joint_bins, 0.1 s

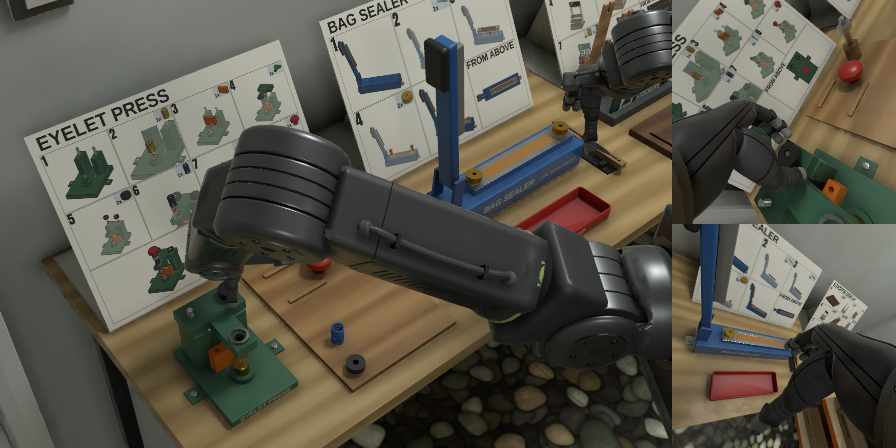R joints 118 6 -101 102 79 -81 98, 466 89 279, 0 0 -100, 100 0 0, 81, tips 13 -10 103, 18 89 104, 3 89 105, -11 90 102, -24 88 86. L joints 6 122 -58 107 11 5 103, 344 570 110, -1 0 -100, -99 -17 1, 40, tips 14 -13 104, 20 -64 105, 5 -66 105, -8 -34 51, -18 -33 47. Torso joints 705. Base. Camera -425 475 939, 73 -5 -68, -5 -100 1

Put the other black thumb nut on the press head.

128 128 128 128 128 128 128 255 128 128 128 128 128 128 128 128 128 128 128 128 128 128 128 128 128 128 128 128 128 128 129 128 128 128 128 128 128 128 128 128 128 128 129 128 128 128 128 128 128 128
